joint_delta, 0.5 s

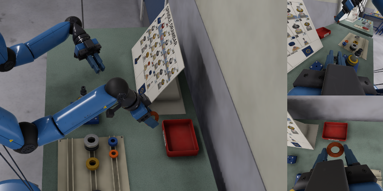R joints -17 26 89 -2 -80 2, 678 -34 1042, 56 15 -82, 26 -97 0, 55. L joints 34 9 91 71 -99 -83, 518 259 1020, 43 -83 -34, -89 -46 0, 14. Torso joints 770. Base. Camera 451 -1014 2175, 14 69 -71, 99 -13 6

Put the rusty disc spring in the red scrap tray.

R500503504501494500490 L500512582518471591486 T446 B500500500
